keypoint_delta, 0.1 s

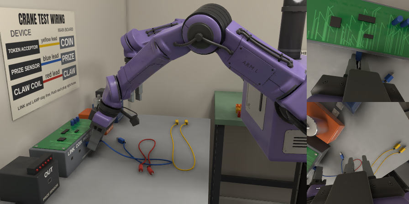R -70 288 1050, 1 100 -1, 76 0 65, 26. L -190 385 843, -41 91 8, 19 0 98, 15. Base. Camera 433, 0 28 96, 100 0 0

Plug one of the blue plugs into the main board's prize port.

R489519482500500500499500501 L502497500503500517496500484 B500500500
